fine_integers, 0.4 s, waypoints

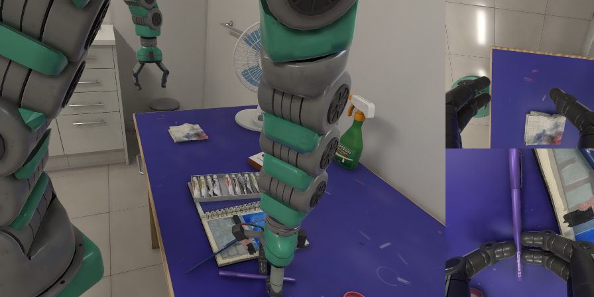R 356 -493 -1, 0 1 -100, 82 57 0, 3, tips 0 -12 129, 12 9 130, -12 8 130. L 714 252 132, 0 0 -100, 86 -50 0, 76, tips 0 47 145, 12 -46 146, -12 -46 146. Camera -11 -615 498, 71 50 -50, 60 -80 7
35585,-49303,-141,-14522,-27807,-89,350,0,-1205,12854,1151,862,13001,-1152,849,12977,71356,25165,13237,27202,15656,34,7558,0,4685,14521,1151,-4577,14626,-1151,-4590,14610

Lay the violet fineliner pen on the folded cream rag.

35850,-48977,6741,-14526,-27806,-91,0,0,-928,12722,1152,571,12904,-1151,651,12883,71356,25158,13232,27202,15656,32,7606,0,4712,14500,1151,-4611,14627,-1152,-4623,14610
